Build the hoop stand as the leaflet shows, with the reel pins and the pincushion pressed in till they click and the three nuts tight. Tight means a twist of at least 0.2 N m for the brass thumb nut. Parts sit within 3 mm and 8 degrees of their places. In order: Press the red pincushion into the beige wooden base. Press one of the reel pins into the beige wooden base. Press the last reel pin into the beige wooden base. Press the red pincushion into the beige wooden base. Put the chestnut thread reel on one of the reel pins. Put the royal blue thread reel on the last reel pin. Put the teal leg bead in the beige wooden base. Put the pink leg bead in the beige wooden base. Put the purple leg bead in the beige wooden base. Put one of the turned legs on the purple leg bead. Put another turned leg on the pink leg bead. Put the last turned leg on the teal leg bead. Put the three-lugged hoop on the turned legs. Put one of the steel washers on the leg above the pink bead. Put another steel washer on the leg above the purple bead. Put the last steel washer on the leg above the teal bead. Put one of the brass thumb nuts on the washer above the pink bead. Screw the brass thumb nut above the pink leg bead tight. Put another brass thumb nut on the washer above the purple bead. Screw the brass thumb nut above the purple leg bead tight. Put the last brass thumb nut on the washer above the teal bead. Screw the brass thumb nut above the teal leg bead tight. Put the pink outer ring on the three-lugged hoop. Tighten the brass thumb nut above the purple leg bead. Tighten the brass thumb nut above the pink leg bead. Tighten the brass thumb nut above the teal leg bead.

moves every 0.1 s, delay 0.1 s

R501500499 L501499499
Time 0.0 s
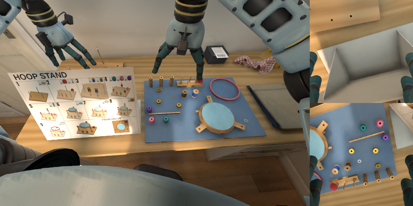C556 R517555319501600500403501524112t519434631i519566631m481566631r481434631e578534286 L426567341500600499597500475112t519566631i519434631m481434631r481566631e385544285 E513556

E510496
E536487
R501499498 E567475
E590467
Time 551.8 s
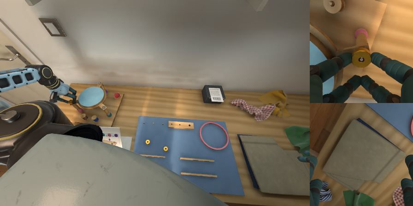C557 R635603250500600500449500586112t519434631i519566631m481566631r481434631e614546176 L376639349499600509400499491021t519519630i519481631m481493632r481506631e383545279 E529557

Lt500510500i500491500m500485499r500514499
Lt500508500i500490500m500483499r500518499
Lt500502501i500494501r500515500
Lr500508500
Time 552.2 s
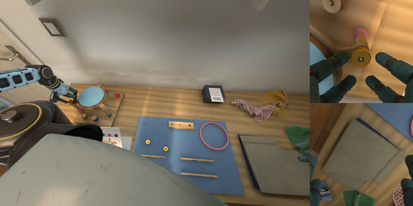C557 R635603250500600500449500586112t519434631i519566631m481566631r481434631e614546176 L376639349499600509400499491037t519527630i519474631m481482631r481517631e383545279 E529557

Li500502500m500497500
hold
Li500503500
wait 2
L498500499500492500500
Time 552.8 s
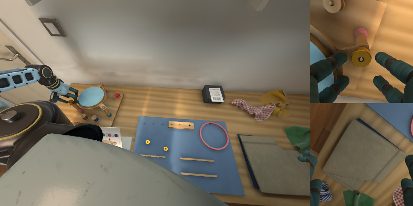C557 R635603250500600500449500586112t519434631i519566631m481566631r481434631e614546176 L376639349499600509400499491036t519526631i519474631m481475631r481525631e383545279 E529557

L497501499500482500500
L496501499500471500500e500502500
L495500498500463500500
L494500497501458500500i500499500
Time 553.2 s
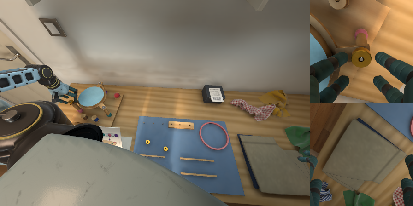C557 R635603250500600500449500586112t519434631i519566631m481566631r481434631e614546176 L375639349497600508404499473034t519526631i519475631m481475631r481525631e383545279 E529557

L494500495500456500500
L495500494500456500500
L495500493500456501500i500498500
L496500493500456501500
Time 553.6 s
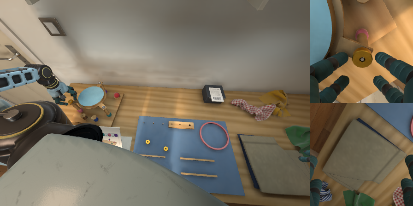C557 R635602250500600500449500586112t519434631i519566631m481566631r481434631e614546176 L373639348493600506431500427034t519526631i519475631m481475631r481525631e383544279 E529557

L497500493500456500500i500499500e500500500
L499499493500456500500i500501500e500501499
L500499493500457500500i500501500e500501499
L500499493500457500500e500501500
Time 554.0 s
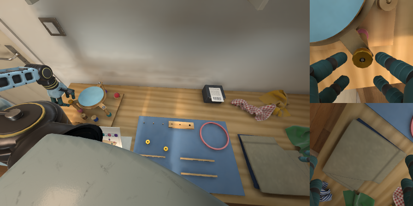C557 R635602250500600500449500586112t519434631i519566631m481566631r481434631e614546176 L372639345491600501480499402036t519526631i519474631m481475631r481525631e383544280 E529557

L501500492500456500500
L502499492500456500500
L503499493500456500500
L503499494500456500500
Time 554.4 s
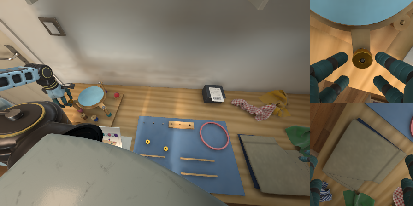C557 R635602250500600500449500586112t519434631i519566631m481566631r481434631e614546176 L373639342491600496534499406035t519526631i519474631m481475631r481525631e383544280 E529557

L503499495500456500500
L504499495500456500500
L505499496500457500500e499502499
L506500496500457500500
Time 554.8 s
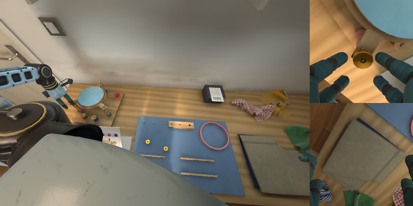C557 R635602250500600500449500586112t519434631i519566631m481566631r481434631e614546176 L374638340495600492578499438035t519526631i519474631m481475631r481525631e383543280 E529557

L507500497500456500500
L507500498500456500500
L507499499500456500500
L506499500500456500500
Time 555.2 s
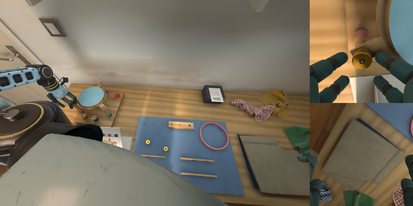C557 R635603250500600500449500586112t519434631i519566631m481566631r481434631e614546176 L377639340500600490599499488035t519526631i519474631m481475631r481525631e383544280 E529557

L505499500500458500500e499502498
L505500500500463500500
L505500500500471500500
L503500500500483500500
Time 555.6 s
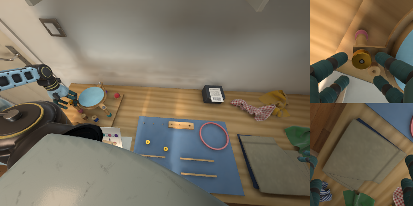C557 R635603250500600500449500586112t519434631i519566631m481566631r481434631e614546176 L380639340504600491592499539035t519526631i519474631m481475631r481525631e383545280 E529557

hold
L500500499500498500500
hold
hold
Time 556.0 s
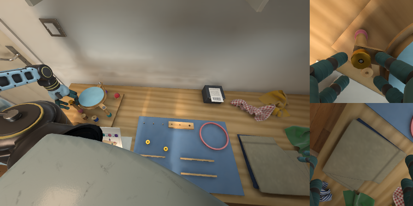C557 R635603250500600500449500586112t519434631i519566631m481566631r481434631e614546176 L380640341506600492585499553035t519526631i519474631m481475631r481525631e383545280 E529557

L500500498t500499500r500499500
L501500497t500495499i500506499m500506499r500493499
Lt500492498i500511497m500511497r500488497
Lt500490497i500515496m500515496r500485495
Lt500491498i500513497m500513497r500487496
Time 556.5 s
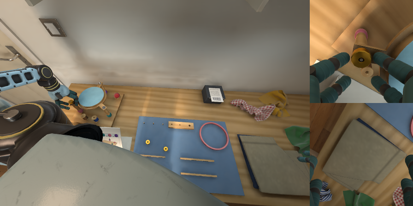C557 R635603250500600500449500586112t519434631i519566631m481566631r481434631e614546176 L381640340506600492585499553026t519521630i519479630m481480630r481520630e383545279 E529557

L500499499500501500500t500492498i500512497m500509498
L499499499500508500500t500491498r500495499
L497499498501518500500i500513496m500504499r500496500
L496499498501529500500
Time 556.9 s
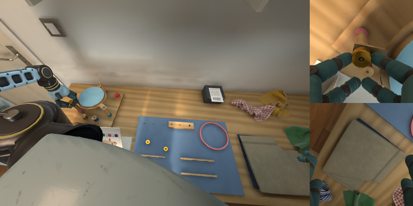C557 R635603250500600500449500586112t519434631i519566631m481566631r481434631e614546176 L381640340505600492586499550020t519518630i519482630m481492627r481508627e383544279 E529557

L495499498500537500500
L494500498500542500500
L493500499500544500500
L493500500500544500500e500502498
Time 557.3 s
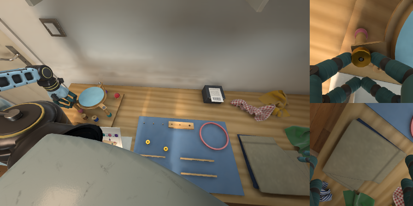C557 R635603250500600500449500586112t519434631i519566631m481566631r481434631e614546176 L379640339502600490599499511020t519518630i519481630m481493627r481506627e383544280 E529557

L494500500500544500500
L494499502500544500500
L494499503500544500500
L495500504500544500500
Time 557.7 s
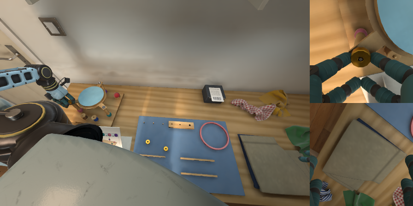C557 R635602250501600500449500586112t519434631i519566631m481566631r481434631e614546176 L376639339497600491590499457020t519518630i519481630m481493627r481506627e383544279 E529557

L496500504500544500500
L496500505500544500500i500515495r500498499
L497500506500544500500e499503498
L498500506500544500500
